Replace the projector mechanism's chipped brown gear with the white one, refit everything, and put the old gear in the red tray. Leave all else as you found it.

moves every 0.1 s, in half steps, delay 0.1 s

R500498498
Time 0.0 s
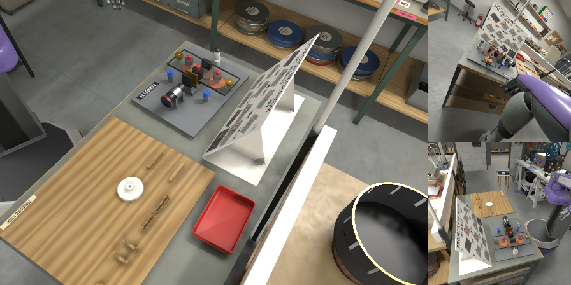C556 R419667521500600500559500419093t515490622i521603619m504605623r487605619l472601598e380622526

hold
Ri501500500r500493502l500498501
Ri502500500m501500500r500464501l501481507
Rm502500500r501442485l504457503
Rm502500500r503440464l509440482
Ri501500500r504463462l509453467
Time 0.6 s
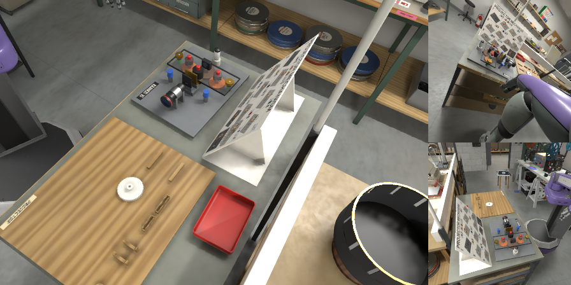C556 R419667521500600500559500419093t515490622i523603619m505605623r487569620l473580605e380622526

Rr503485473
Rl502495488
Rr500499495l502499498
R498494498l501499498
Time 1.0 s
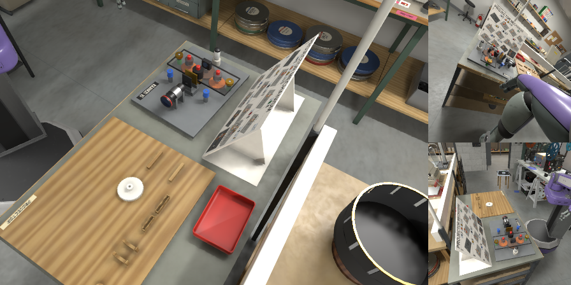C556 R419667521500600500559500419093t515490622i524603619m506605623r491532581l481534574e380622526

R498480498e502482502
R498462498r500500498e502464500
R500446496l501500498e502450502
R500444496e502448502
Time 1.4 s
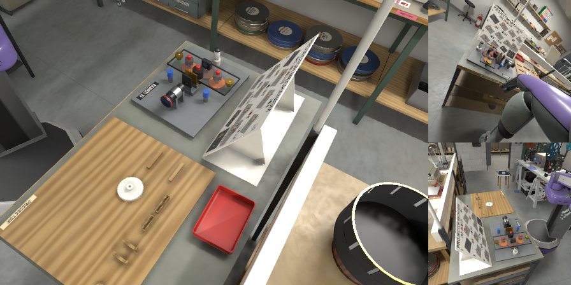C556 R419664522500600500559500419093t515490622i524603619m506605623r491532579l481532572e380619526

R500448498e502450502
R500458498e502458502
R498478498
hold
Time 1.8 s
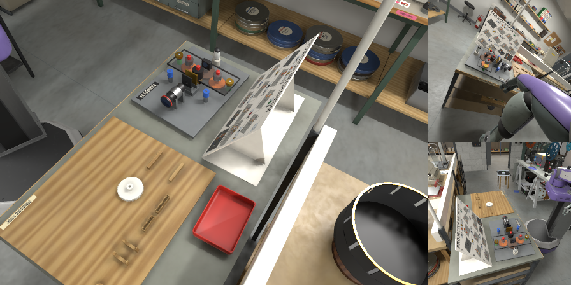C556 R419654521500600500559500419093t515490622i524603619m506605623r491532578l481532571e380609526

hold
R500496498
hold
hold
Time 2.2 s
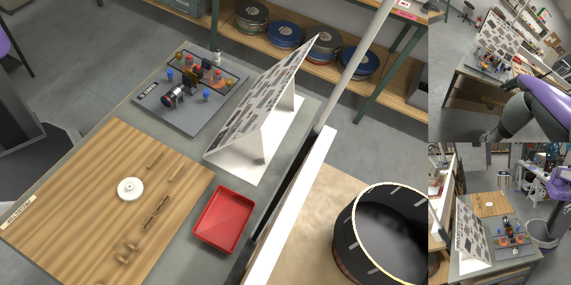C556 R419653521500600500559500419093t515490622i524603619m506605623r491532578l481532571e380608526

B502501500
B509506500
B520514500
B532523501
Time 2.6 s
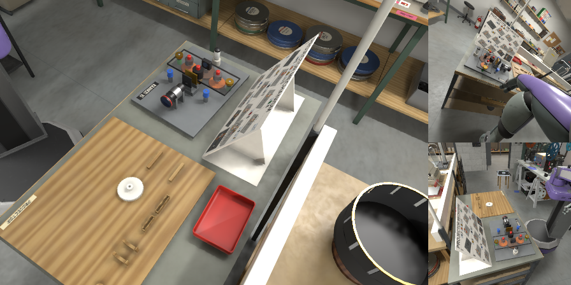C556 R421653521500600500559500419093t515490622i524603619m506605623r491532578l481532571e382608525

B541529501
B548534501
B551536501
B550535501
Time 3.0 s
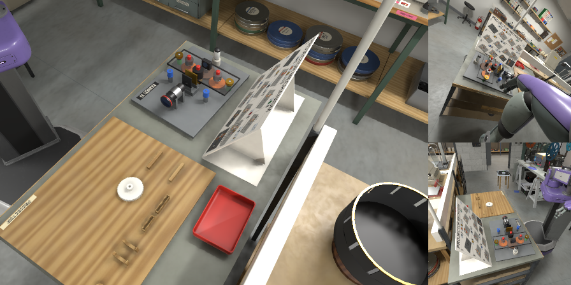C556 R442653514500600500559500420093t515490622i524603619m506605623r491532578l481532571e400608519

B546532501
B540528501
B530521500
B518513500
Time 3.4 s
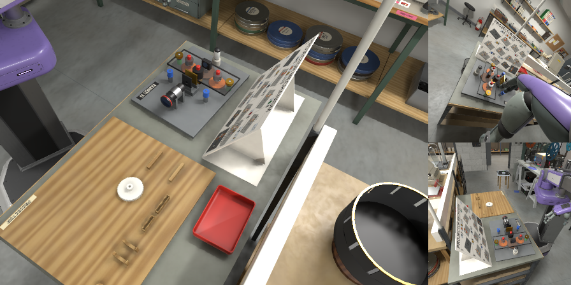C556 R463653507500600500560500420093t515490622i524603619m506605623r491532578l481532571e422608512

hold
hold
hold
hold
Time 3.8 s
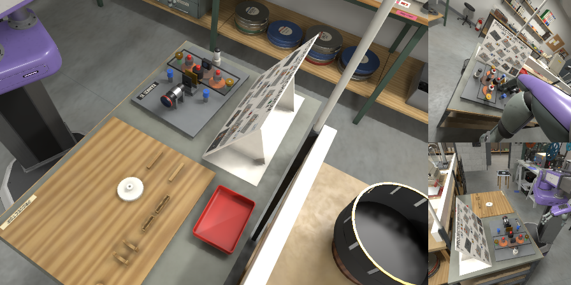C556 R466653506500600500560500420093t515490622i524603619m506605623r491532578l481532571e427608510

hold
hold
hold
R500490496500492500500t500503500i500498501m500497500
R504482494500482500500t500506500i500495502m500494500
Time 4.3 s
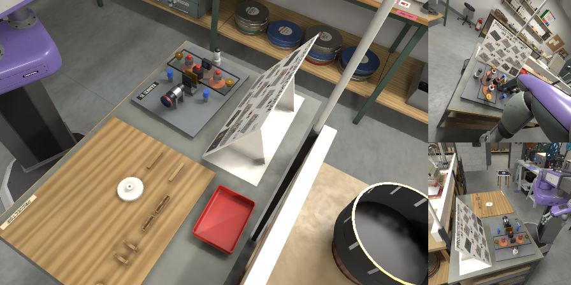C556 R466653506500600500560500420093t515490622i524603619m506605623r491532578l481532571e427608510

R514480479500472500500t500509500i500492502m500491500
R525486464500464500500t500510500i500491503m500490500
R532490449500460500500t500511500i500491502m500489500
R536494443502458498500t500511500i500492502m500489500
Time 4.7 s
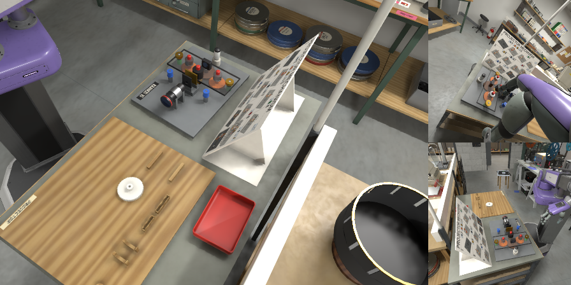C556 R470650502499600499575500434078t515501622i524594622m506594623r491532578l481532571e427606505

R536498441502456498500t500510500i500492501m500489500
R534502441500456498500t500508500i500491500m500489500
R534502443500456500500t500506500i500490500m500489500
R534502445500458500500t500505500i500490500m500489500
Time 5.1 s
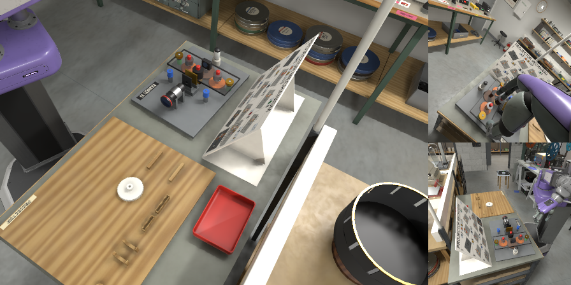C556 R476650491500600499591500458053t515513622i524582623m506580623r491532578l481532571e428606489

R536508447502458500500t500506500i500490500m500495500
R534518445502460498500t500506500i500495500m500495500
R532534449502460498500t500507500i500495500m500496500
R530550451500460498500t500507500i500496500
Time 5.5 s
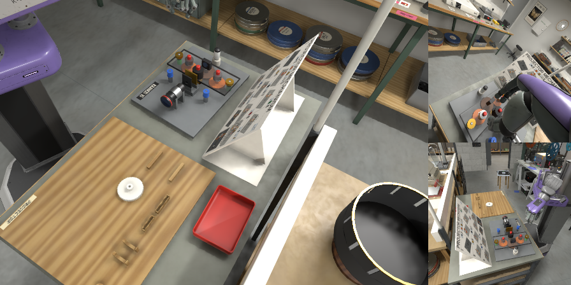C556 R483653481499600500599501485037t515520622i524572623m506571623r491532578l481532571e432608474

R525570458500462498500t500503499i500494499m500495499l501500500
R519588464500468500500t501518494i499488497m500489496r500499497l501499498
R512598475500474500500t500502500i500499500m500501500r500499500l501500500
R509598481500480500500t500506499i500499500m500499500r500500499l501500500
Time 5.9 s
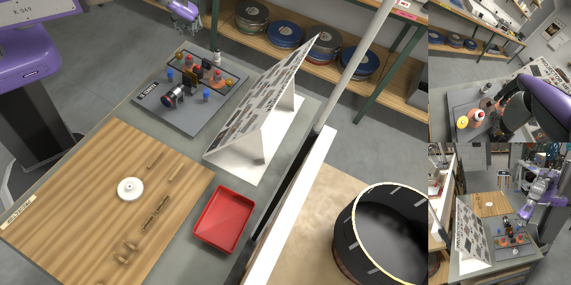C556 R488667473499600500600501509015t516532620i523562622m506562621r491531577l482532570e436618462

R503578490502488500500t499494502i500506501m500506502r500500501l501501501
R502552496502494500500
R500526500
R498512500t500498501l500500501
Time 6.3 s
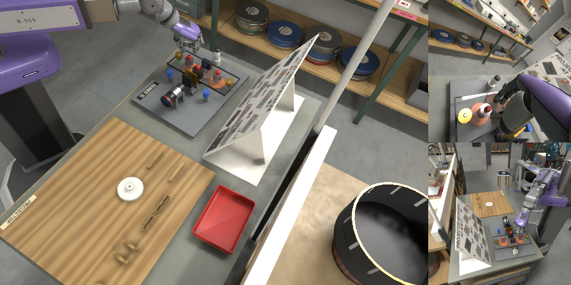C556 R489681472499600500598501518025t515528621i523568623m506568623r491531578l482532570e438631457

R496502498500500498500
hold
R496498498
hold
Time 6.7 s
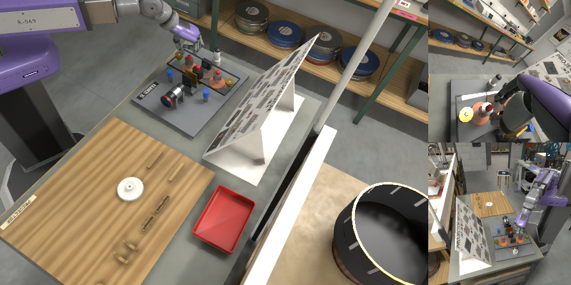C556 R489682472500600500598500518026t515527622i523568623m506568623r491531578l481532571e438633457

hold
R498498500
hold
R496496498
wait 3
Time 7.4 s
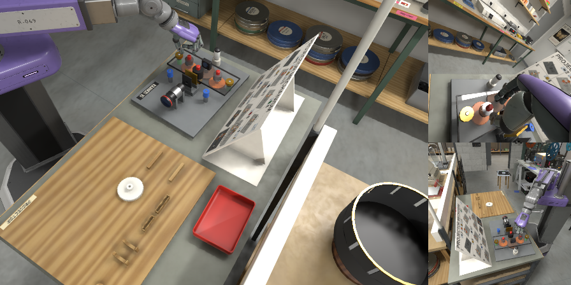C556 R489682472500600500598500518026t515527622i523568623m506568623r491531578l482532571e437632457

R502512504500498500500
R503524508t500502500i500501500m500498500
R503532508t500506500i500497500m500495500
R500530502i500494500
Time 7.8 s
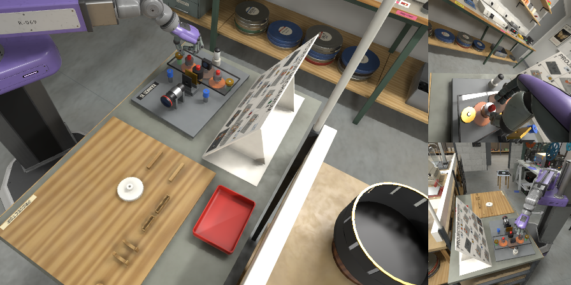C556 R489685473500600500598500519025t515528622i523569623m506567623r491531578l482532571e438634458

R500520498t500505500i500491500m500495500
Rt500505500i500497500m500495500
Rt500504500i500497500m500495500
Rt500501500i500499500m500499500
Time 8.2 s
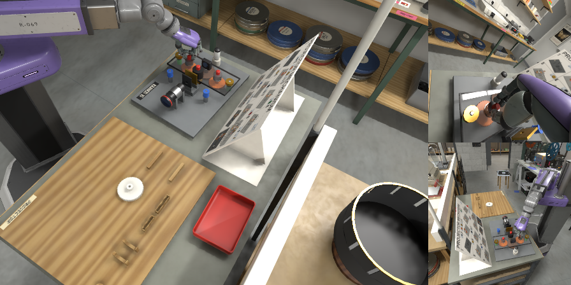C556 R489689473500600500598500519012t515534622i523562623m506560623r491531578l482532571e438638458

Rt501507497i500497499m500497498r500500498l501500499
Rt502515493i499493498m500493496r500499496l502499496
Rm500494497
Rt502515493i499493498m500493497r500499496l502499496
R500496500t502517493i499492498m499492497r500499496l502499496
R500494500t502520491i498491497m499491496r500499496l501499496
R500492500t503523489i498490497m499490495r500499496l501499496
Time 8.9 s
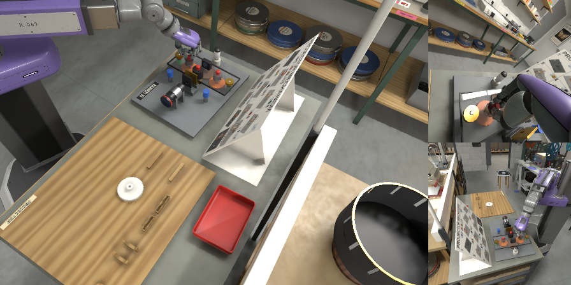C556 R489689473500600500598500519006t515537621i524558622m506557622r492530573l484530564e438638458

R498490500t503524488i498489497r500499496l501500497
R498488498t503525488i498488496m500489495r500499496l501500497
R498488498t503522490i498490497m500491496r500499496
R498494498t501514495i498493498m500494498r500499496l500500498
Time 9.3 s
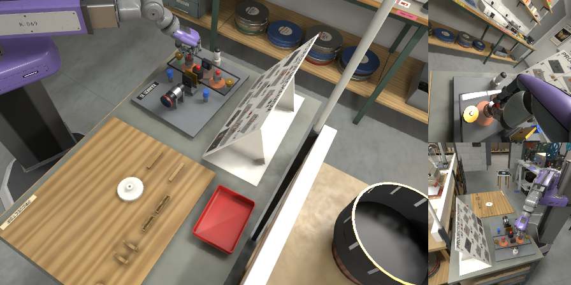C556 R489688473500600500598500519005t515538621i524559622m506557622r492528569l484530560e438637458

Rt501510497i499495499m499496499r500500496l500501499
Rt500506498i499496499m500497499l500501499
Rt500504499i499497500m500498499
R500494500t500503499i499499500m500499499r500501498l500501501
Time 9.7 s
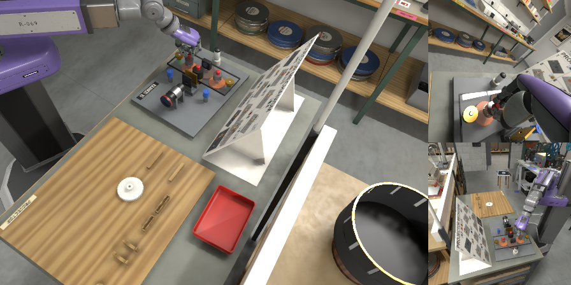C556 R489687473500600500598500519007t515537621i524559622m506558623r492528566l483531557e438637458

R502490500t500502500i500499500r500501500l500500503
R500488498t500501499m500499500r500501502l500500505
R500486498i500499500m501500500r499501504l500500506
R498486498t500501499i499500500r499501504l500501506
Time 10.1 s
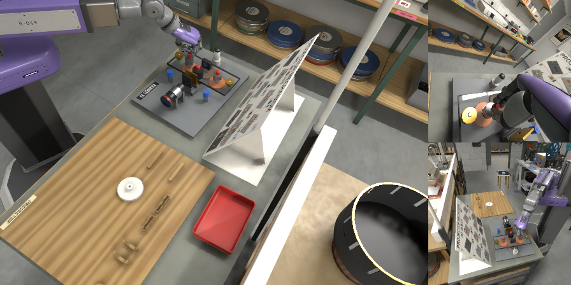C556 R490686473500600500598500519009t515535622i524560622m506559623r492529568l483531560e438636458

R498488500t500501500r499501504l500501505
Ri500501500r500500503l500501504
Rt500502500i501500500
Rm499499500
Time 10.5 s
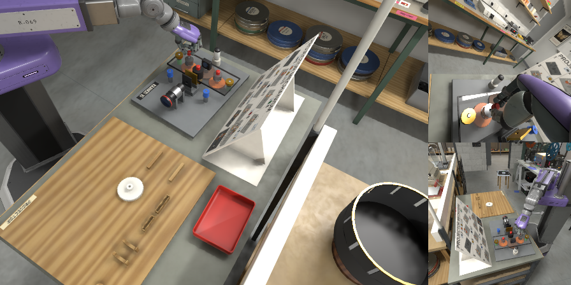C556 R489684473500600500598500519010t515535622i523560622m507559623r491530574l482532565e438634458

Ri500498500r500500499l501500501
hold
hold
Ri500499500r499500500l500500502
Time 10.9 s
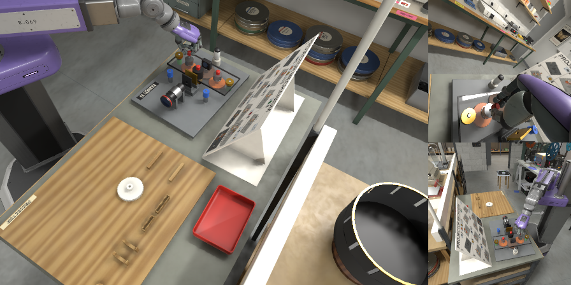C556 R489684473500600500598500519010t515535622i524560622m506559623r492530574l482531566e438634458

R500494498r500500501
R502478500500496500500
R512458501500492500500
R540442501500484500500t501501500
R574440502500478500500l500501501
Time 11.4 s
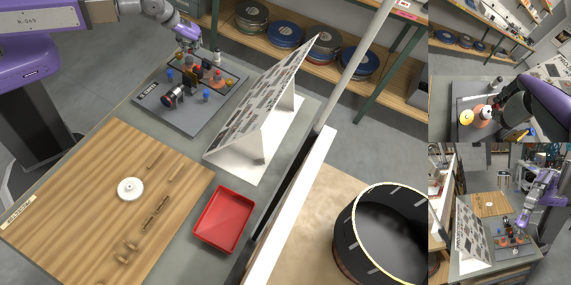C556 R490681473500600500598500521010t515535622i524560622m506559623r492530575l482531567e439631458

R601454504500476500500
R611472507500474500500
R609496508502476500500l501500501
R599518506502478500500r500501500
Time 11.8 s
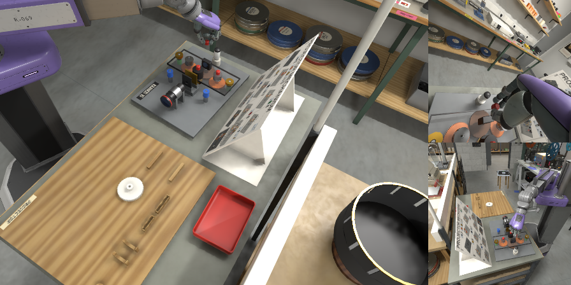C556 R508672474499600499593501536010t515535622i524560622m506559623r492530575l482532568e458623456

R582546502502482498500
R562564501500484498500
R538578499500488498500
R524580500500492498500
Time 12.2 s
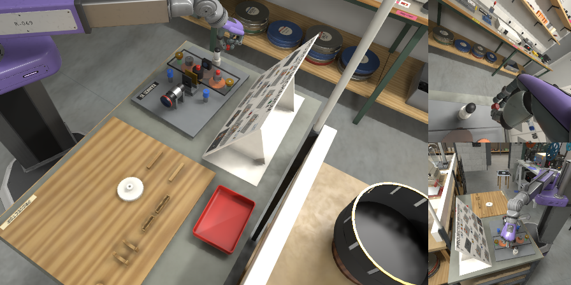C556 R525679475499600500588501548010t515535622i524560622m506559623r492531576l482532568e477629455

R512580501502494498500
R506576502502494500500
R502560500
R498542498
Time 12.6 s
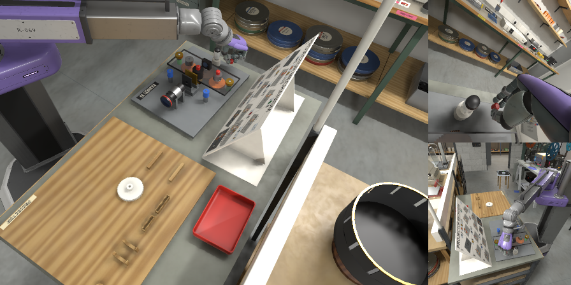C556 R529695475500600500585500553010t515535622i524560622m506559623r492531576l482532568e482643454

R496526498500500498500t500501500i499500500
R496514496t500499500i500501500m500501500
hold
Rt500499500i500501500m500502500
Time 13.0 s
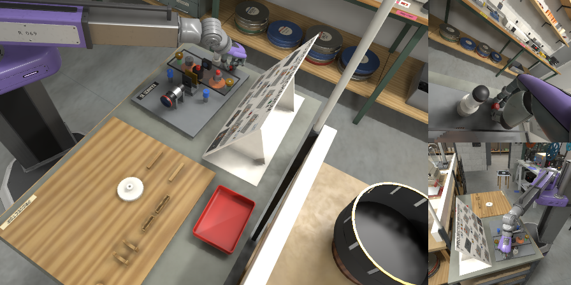C556 R529702475500600500585500553010t515534623i524560622m506559623r492531576l482532568e482649453

Rt500498500i500501500
Rt500497500i500503501m500504500r500500501l500500501
Rt500494499i500506500m500507500
Ri500506500l500501502
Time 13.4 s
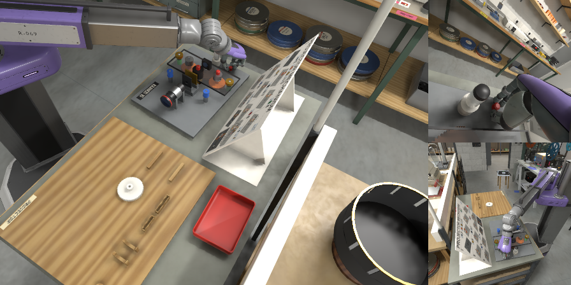C556 R529702475500600500585500553015t515532623i524562623m506562623r492531576l482532568e482649453

Rt500496500i500504500
Rr500500501
R498488500
R498470498500504500500
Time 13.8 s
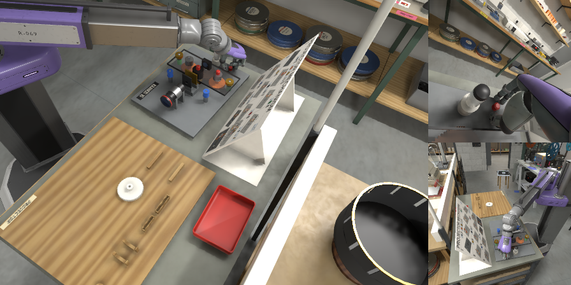C556 R528702475500600500585500553026t515527622i524568623m506568623r492531578l482532570e482649453

R494442496500508500500
R490414495500512500500
R481398491500518500500
R471398482500526500500
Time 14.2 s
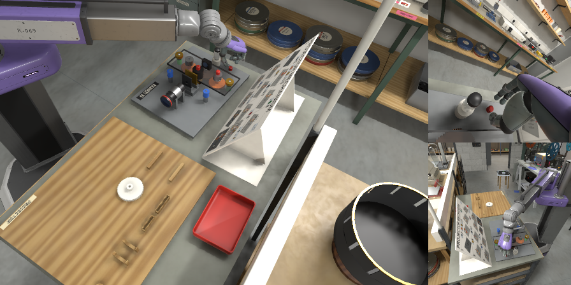C556 R528692475500600500587500549026t515527622i524568623m506568623r492531578l482532570e480641454

R458412473500532500500
R443432466500536500500
R433458461500538500500
R424480454500540500500
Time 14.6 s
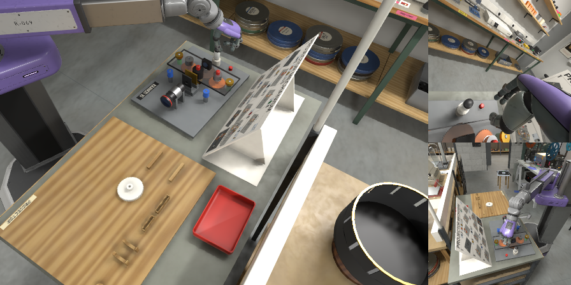C556 R520675470500600500595500531026t515527622i524568623m506568623r492531578l482532570e470626454

R422494452498540502500
R424502456498538502500
R435514463498536500500
R446528470500534500500
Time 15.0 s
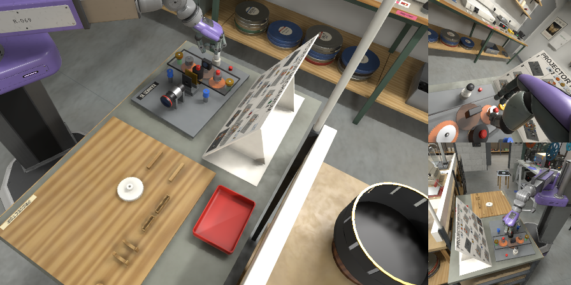C556 R506673462500600500600500505026t515527622i524568623m506568623r492531578l482532570e453624452

R462538479500526500500
R479538488500518502500
R492528495498510502500
R498514498498506500500
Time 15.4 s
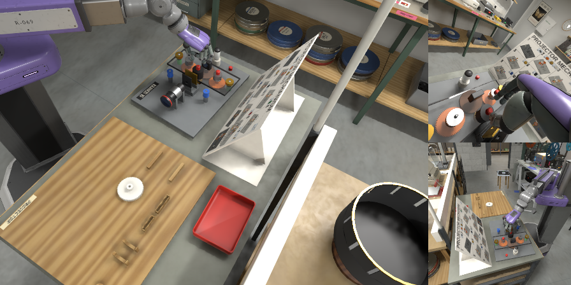C556 R498679458500600501599500487026t515527622i524568623m506568623r492531578l482532570e445630453

hold
hold
hold
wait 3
R500510500
